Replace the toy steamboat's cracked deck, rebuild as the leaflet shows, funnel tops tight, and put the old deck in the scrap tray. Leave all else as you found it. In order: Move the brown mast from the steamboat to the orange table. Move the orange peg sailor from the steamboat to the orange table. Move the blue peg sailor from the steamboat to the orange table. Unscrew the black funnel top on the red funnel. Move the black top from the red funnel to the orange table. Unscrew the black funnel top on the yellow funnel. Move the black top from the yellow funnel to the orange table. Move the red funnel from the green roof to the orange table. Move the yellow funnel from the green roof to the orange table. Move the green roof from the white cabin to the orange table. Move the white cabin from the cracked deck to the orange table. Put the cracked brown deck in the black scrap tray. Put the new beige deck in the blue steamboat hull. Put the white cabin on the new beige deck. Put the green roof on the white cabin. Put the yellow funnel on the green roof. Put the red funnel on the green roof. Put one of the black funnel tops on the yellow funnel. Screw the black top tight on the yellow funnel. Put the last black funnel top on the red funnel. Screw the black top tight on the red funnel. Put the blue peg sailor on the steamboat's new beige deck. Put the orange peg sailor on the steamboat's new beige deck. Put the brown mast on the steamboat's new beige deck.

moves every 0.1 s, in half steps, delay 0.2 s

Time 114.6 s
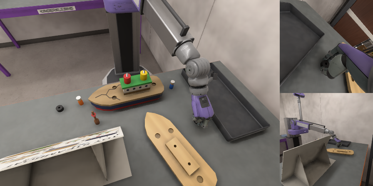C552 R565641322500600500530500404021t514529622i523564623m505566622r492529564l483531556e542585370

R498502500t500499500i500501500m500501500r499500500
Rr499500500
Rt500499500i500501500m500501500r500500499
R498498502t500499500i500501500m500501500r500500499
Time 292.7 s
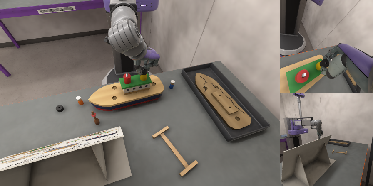C552 R505603359500600500562500578027t515527622i524568623m507570623r492531578l482532570e488552360

hold
Ri500497500
R498498502500506500500t501504499i500501500m500499500
R498498502500540500500t501510498i499498500m500496499r500499496l501499498
R498500502498584500500l502499496
R497498504498610500500t500506498r500499496
R499498504498618498500t500506498i500496499m499496499r500499496l502500496
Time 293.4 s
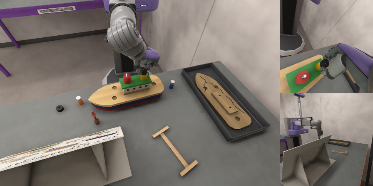C552 R505603359499600500575500566024t515530621i524568623m507569622r492531577l482532569e483552365

R499498504498618498500t501507498i500495499r500499496l501499496
R500498502498620498500t501509498m499495499r500499496l501499496
R500498502498618500500t502511497i499495499r500499496l501499496
R500498502498620500500r500499496l501500496
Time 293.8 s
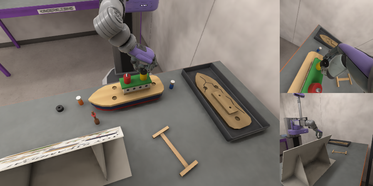C552 R505603359500600500600500492023t515530621i524567623m506568622r492530572l483531563e476552385

R500500502498620500500t501512496i499493498m500494498r500499496
R500500502498620500500r500499496
R500500502498618502500i499493499r500500496l500500498
R500498502498616502500
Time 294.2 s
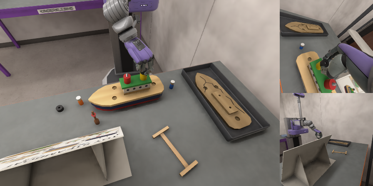C552 R505603360500600502562501422022t515530621i524567623m506568622r492528568l484530559e484552405

R500498500498616502500
R500500500498618502500m500493498r500500497l500501500
R500500500497618504500
R498498500499620504500
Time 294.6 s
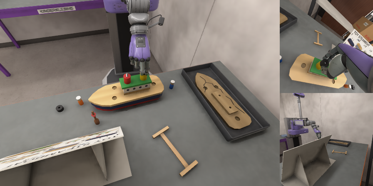C552 R505603360501600501487502401022t515530621i524567623m506568622r492528566l483530557e501552411

R498498498499620504500
R498500500500620502500
R498500500502620502500
R498498500502618502500
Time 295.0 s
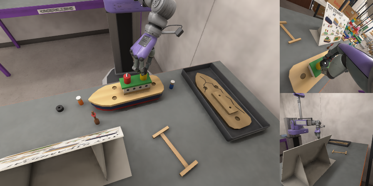C552 R505603359501600500419501442022t514530621i524566623m506567622r492528564l483531557e518552400

R496498499502618502500
R496500499502614500500t502510498i498495499m500496499
R496498499504582501500t501504499i499498499m500498499
R498498502504542501500t501500500i500501500m500501500r500500501
